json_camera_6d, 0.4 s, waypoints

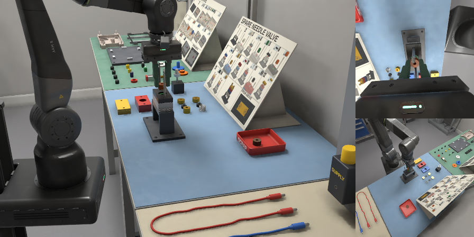R -47 -108 1321, 1 91 41, -97 10 -22, 23. Base. Camera 598, -1 -91 -41
{"arm": {"position": [-0.047, -0.108, 1.321], "rotation": [0.243, 0.397, -0.885, -0.970, 0.104, -0.219], "gripper": 0.023}, "base": [0.000, 0.000, 0.000]}

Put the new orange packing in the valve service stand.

{"arm": {"position": [-0.047, -0.106, 1.322], "rotation": [0.243, 0.397, -0.885, -0.970, 0.106, -0.219], "gripper": 0.019}, "base": [0.000, 0.000, 0.000]}
